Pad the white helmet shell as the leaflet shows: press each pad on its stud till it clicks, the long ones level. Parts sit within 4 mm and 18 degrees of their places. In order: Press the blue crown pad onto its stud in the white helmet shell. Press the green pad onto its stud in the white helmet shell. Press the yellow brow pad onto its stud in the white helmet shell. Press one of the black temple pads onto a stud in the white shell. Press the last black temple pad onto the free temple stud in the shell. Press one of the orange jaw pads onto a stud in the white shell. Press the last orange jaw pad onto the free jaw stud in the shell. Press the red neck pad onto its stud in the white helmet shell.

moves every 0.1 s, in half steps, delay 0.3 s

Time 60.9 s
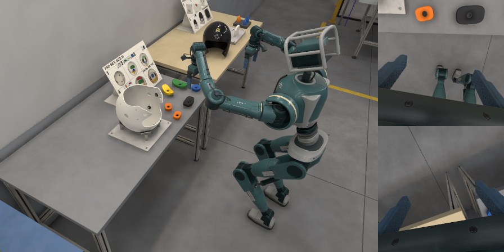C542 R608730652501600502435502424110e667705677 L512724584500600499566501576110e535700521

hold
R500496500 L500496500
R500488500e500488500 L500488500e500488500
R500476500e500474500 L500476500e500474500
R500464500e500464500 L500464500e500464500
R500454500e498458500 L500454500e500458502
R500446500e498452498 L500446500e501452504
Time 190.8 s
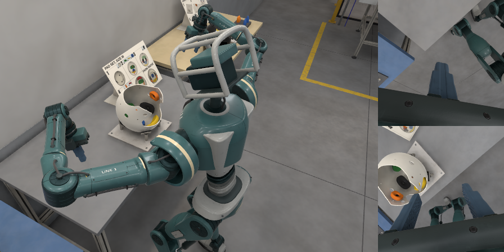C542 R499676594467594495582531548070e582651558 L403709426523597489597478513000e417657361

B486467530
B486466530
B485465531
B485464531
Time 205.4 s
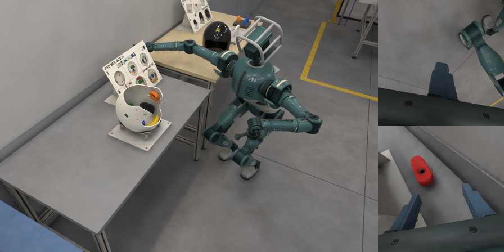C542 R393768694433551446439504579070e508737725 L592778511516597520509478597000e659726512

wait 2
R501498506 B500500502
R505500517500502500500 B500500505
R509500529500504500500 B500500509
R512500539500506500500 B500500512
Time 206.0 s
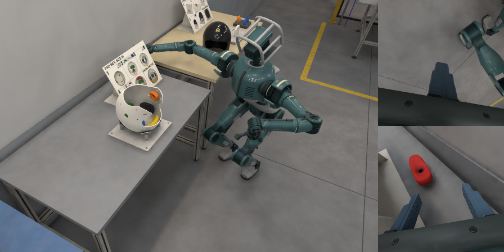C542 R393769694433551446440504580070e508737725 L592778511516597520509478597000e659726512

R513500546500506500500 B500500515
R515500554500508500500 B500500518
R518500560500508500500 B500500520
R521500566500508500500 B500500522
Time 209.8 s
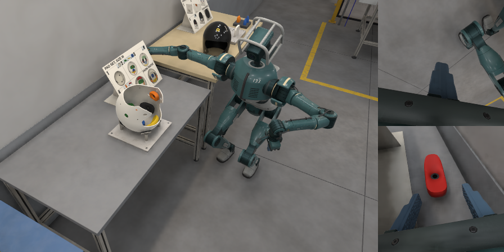C542 R389773680443555438420484558070e496739707 L617778510512597523491478597000e682726523

R493506493
R493508493
R495508493
R495506495
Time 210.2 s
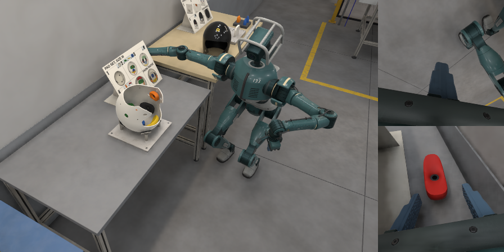C542 R387774679443554438420484558070e494738704 L617778510512597523491478597000e682726523

R493506495
hold
hold
hold
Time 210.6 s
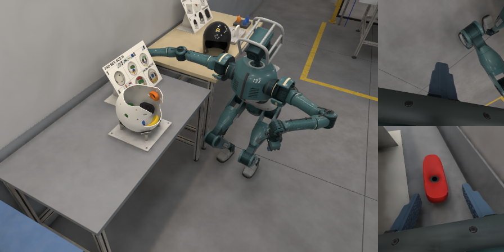C542 R386776677443555438420484558070e492739701 L617778510512597523491478597000e682726523

hold
R500500500500500500460
R500500500500500500460
R500500500500500500460
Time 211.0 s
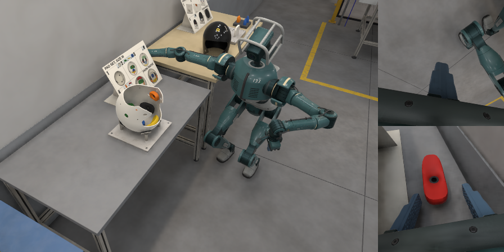C542 R385776677443555438420484558070e491739699 L617778510512597523491478597000e682726523

R500500500500500500460
R500500500500500500460
R500500500500500500462
hold
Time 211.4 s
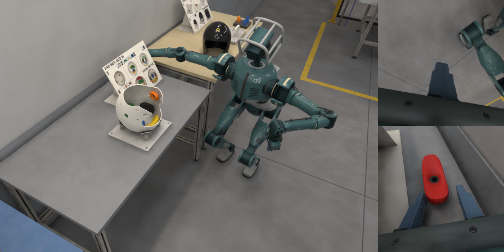C542 R385776677443555438420484558047e491739699 L617778510512597523491478597000e682726523

hold
R507494507
R514490514
R517486520
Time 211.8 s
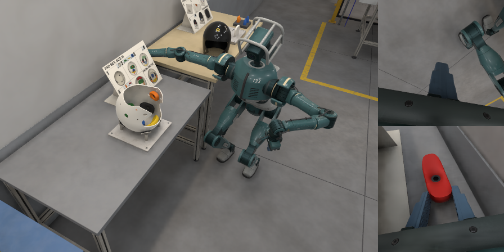C542 R385776677443555438420484558036e491739699 L617778510512597523491478597000e682726523

R517488518
R517492518
R517494518
R517494520
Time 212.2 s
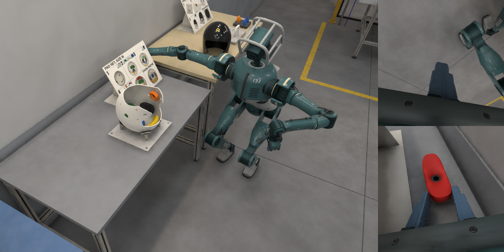C542 R388774679443555438421484558036e494739705 L617778510512597523491478597000e682726523

R515496520
R516498522
R518498521
R518498521
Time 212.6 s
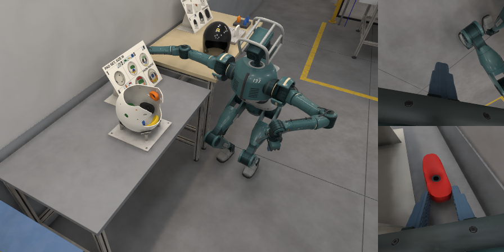C542 R392773684443555438421484558036e499740711 L617778510512597523491478597000e682726523

R515498520
R508498513
hold
R500500500
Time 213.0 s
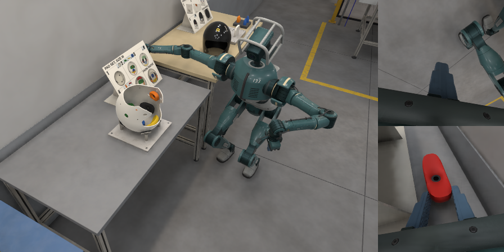C542 R395772688443555438420484558036e502741715 L617778510512597523491478597000e682726523

hold
R500498500
R501484504498500500500
R501468508
R502458512496500501500
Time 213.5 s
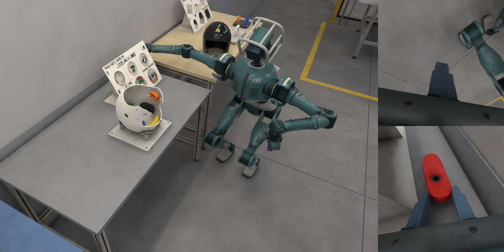C542 R396772689443555438420484558037e503741716 L617778510512597523491478597000e682726523

R500452514494500501500
R501448516494502503500
R503444520494502503500
R506440527492504503500
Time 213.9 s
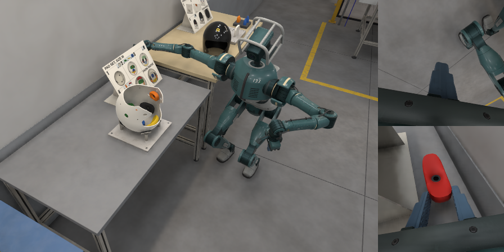C542 R396765691443553437421485559037e503741716 L617778510512597523491478597000e682726523

R507436531491504506500
R508430537491506507500
R508422537489508510500
R508414537490508514500e502498502
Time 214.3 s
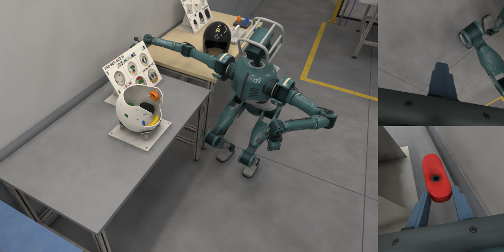C542 R397753696441549436422486561037e503740716 L617778510512597523491478597000e682726523

R510408535492506515500e498498498
R510406523493504517500
R511406508495502517500
R514408488496498513500
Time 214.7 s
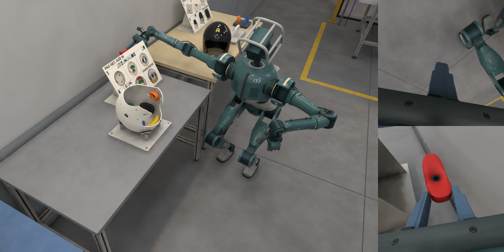C542 R399735705434539436426484566037e504739717 L617778510512597523491478597000e682726523

R518414471500494510500
R522420450503492506500
R526430435505492503500
R528446421506490499500
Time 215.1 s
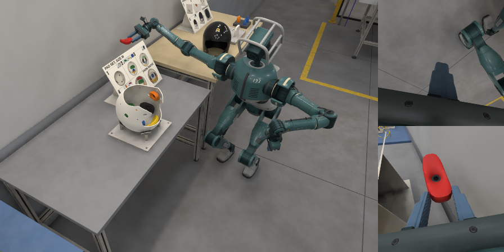C542 R402716705431530435428479566036e503737716 L617778510512597523491478597000e682726523

R529462414508486499500
R533476412510484496500
R539490413512482496500
R547512414513480494500
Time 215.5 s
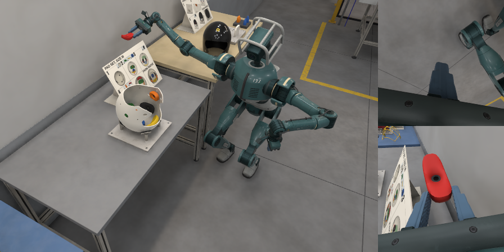C542 R408703691435532432424475561036e502735714 L617778510512597523491478597000e682726523

R550530417515476492500
R549546423515474490500e506508511
R547556428512474488500e506510509
R542560431510474488500
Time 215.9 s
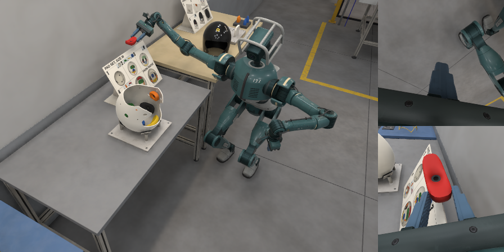C542 R417703672445541427416473548036e502735715 L617778510512597523491478597000e682726523

R538560431510474488500
R535558428508476489500
R537556427507478491500
R537554427505478493500
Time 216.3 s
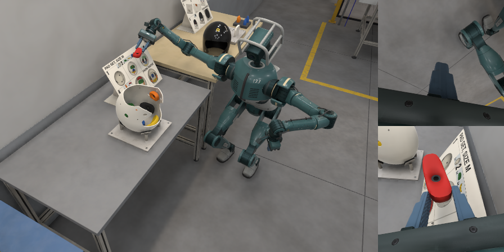C542 R427715656463552423407477529036e504737717 L617778510512597523491478597000e682727523

R537554427505478495500
R537554425506478497500
R539554425504478497500
R539556429501478496500
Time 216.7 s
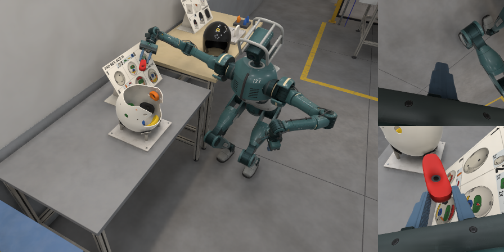C542 R436727641479557421402482512036e504737717 L617778510512597523491478597000e682726523

R540558433499478496500
R543560438497478496500
R545562440497478496500
R547562442495478497500
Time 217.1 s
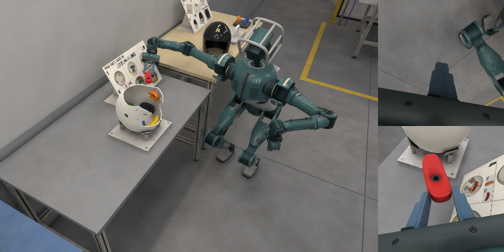C542 R445739625494560420401484496036e503737716 L617778510512597523491478597000e682726523

R548560446495478497500
R545554450495480497500
R541546455496482499500
R536540462498482500500
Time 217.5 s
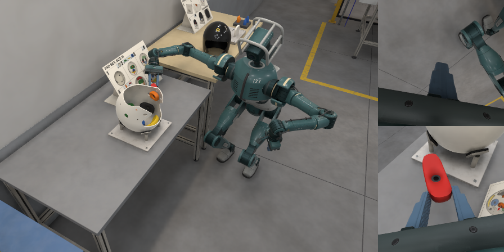C542 R455752613508558419403486480036e502737714 L617778510512597523491478597000e682726523

R528538469498486502500
R523536476498490502500
R519534481498492502500
R512532488500494500500
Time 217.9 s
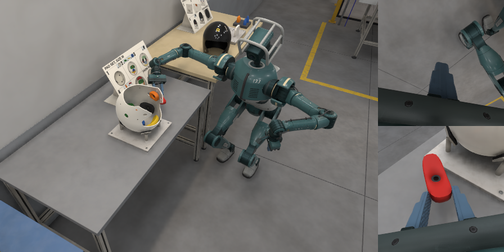C542 R464761605520556419406486468036e499737711 L617778510512597523491478597000e682726523

R507528493500496500500
R506524497
R506522497
R504518499
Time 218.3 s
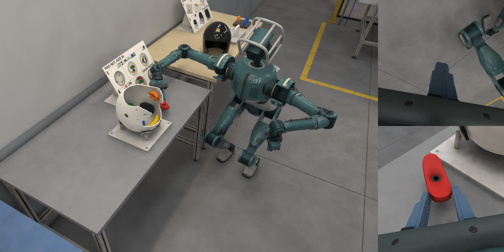C542 R467768601523555420408485463036e497738709 L617778510512597523491478597000e682726523

R502516500
R500514500
R500514500500498500500
R500512500
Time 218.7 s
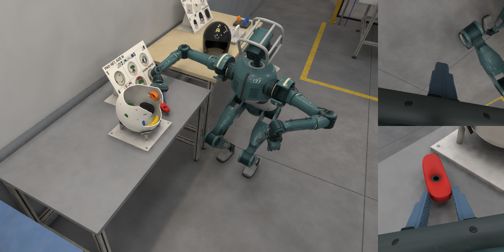C542 R468773601523555420409485463036e497738709 L617778510512597523491478597000e682726523

R500510500
R500506500
hold
hold
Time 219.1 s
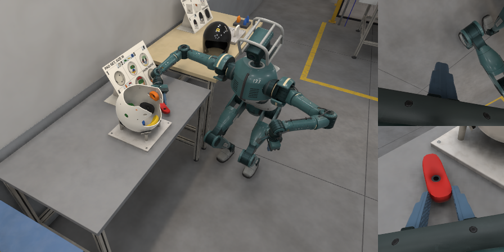C542 R468776601524555420409485462036e497738709 L617778510512597523491478597000e682726523

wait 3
R502502500502500502500
hold
hold
R500500500
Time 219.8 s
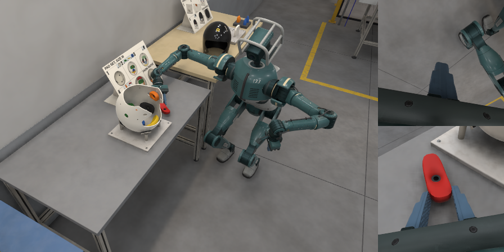C542 R469776601524555420409485462036e497738708 L617778510512597523491478597000e682726523

R500500500500500500521
hold
hold
hold
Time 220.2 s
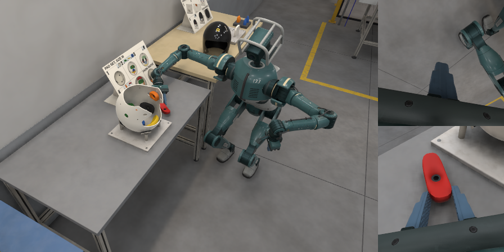C542 R469776601524556421409484462037e497738709 L617778510512597523491478597000e682726523

R498498502
R496484511
R495466519
R495454519
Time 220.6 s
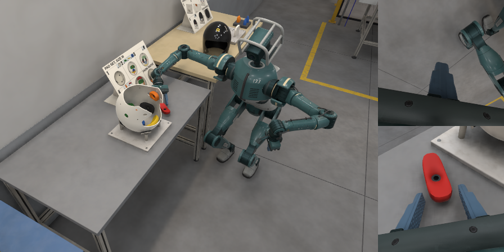C542 R469776601524556421409484462057e497738709 L617778510512597523491478597000e682727523

R496448513
R497446509
R497448507
R497448507
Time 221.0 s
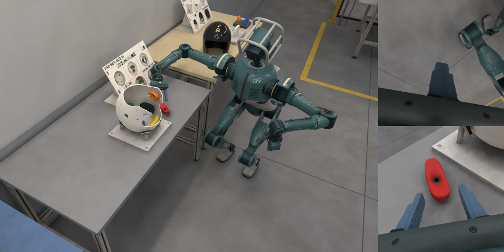C542 R468769604524556421409484462057e498738711 L617778510512597523491478597000e682726523

R499454504
R500470502
hold
hold
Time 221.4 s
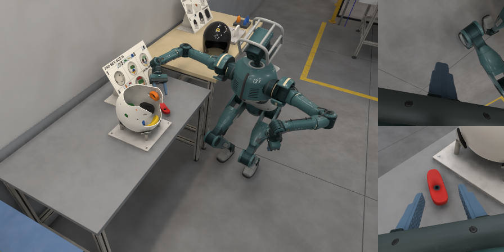C542 R467758606524556421409484462057e499737711 L617778510512597523491478597000e682726523

hold
R500498498 L500498500
R500492498e500492498 L500490500e500490500
R500480500e500478500 L500478500e500478500
R500468500e500466500 L500468500e500466500
R500458500e500460500 L500460500e500460500
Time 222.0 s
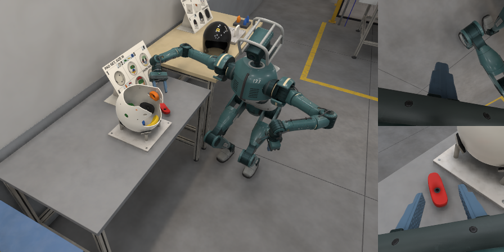C542 R467755606524556421409484462057e499737711 L617777510512597523491478597000e682726523

R500450500e500458500 L500450500e500456500
R500448500e500458500 L500446500e500456500
R500454500e500458500 L500454500e500456500
R500458500e500458500 L500460500e500458500
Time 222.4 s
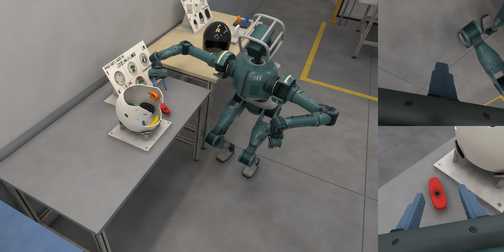C542 R467750606524556421409484462057e499731711 L617772510512597523491478597000e682720523

R500458500e500458500 L500460500e500458500
R500458500e500458500 L500456500e500458500
R500456500e500458500 L500456500e500458500
R500458500e500458500 L500458500e500458500
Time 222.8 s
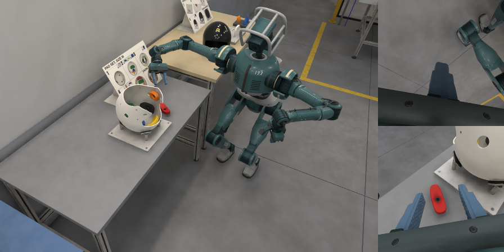C542 R467738606524556421409484462057e499722711 L617761510512597523491478597000e682711523

R500458500e500458500 L500460500e500458500
R500462500e500458500 L500462500e500458500
R500460500e500458500 L500460500e500458500
R500460500e500458500 L500458500e500458500
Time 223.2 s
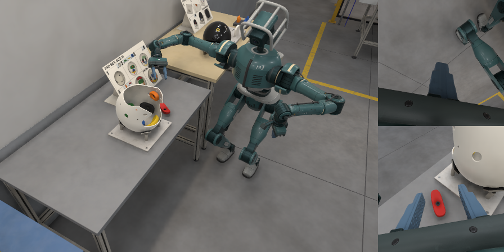C542 R467729606524556421409484462057e499713711 L617751510512597523491478597000e682702523

R500456500e500458500 L500456500e500458500
R500458500e500458500 L500458500e500458500
R500458500e500458500 L500458500e500458500
R500460500e500458500 L500458500e500458500
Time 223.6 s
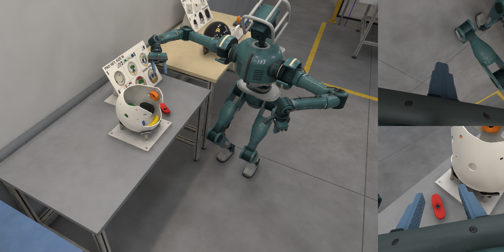C542 R467721606524556421409484462057e499704711 L617743510512597523491478597000e682693523

R500458500e500458500 L500458500e500458500
R500462500e500458502 L500462500e500460500
R500472500e502458502 L500472500e500462500
R500484500e502472502 L500484500e502474500
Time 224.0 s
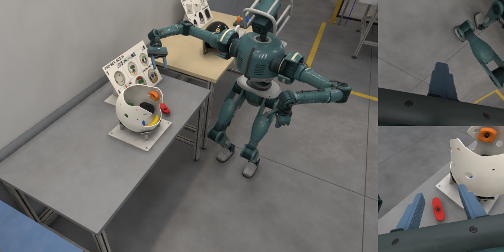C542 R467711606524556421409484462057e499695711 L617734510512597523491478597000e682684523

hold
hold
R500498500 L500498500
hold
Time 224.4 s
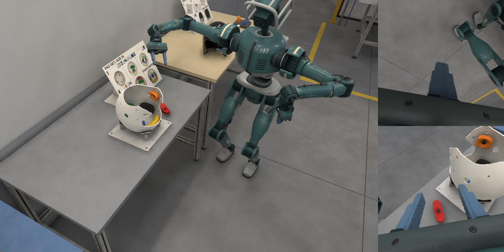C542 R467705606524556421409484462057e499687711 L617727510512597523491478597000e682676523

hold
B500500499
B501502495
B502505488
